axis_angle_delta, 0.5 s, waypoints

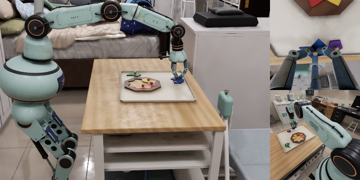R 693 -36 69, 7 -1 -100, 56 83 3, 9, tips 0 -12 146, 11 7 146, -11 6 145. Base. Camera 368 -1632 661, 5 92 -39, 100 -5 1

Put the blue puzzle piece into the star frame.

position: -10.3 3.4 2.1; rotation: 0.02 0.03 -1.00 32.4; gripper: 0.0; thumb: 0.0 1.1 -0.6; index: -1.3 -0.9 -0.8; middle: 1.0 -0.6 -0.6
base: 0.0 0.0 0.0
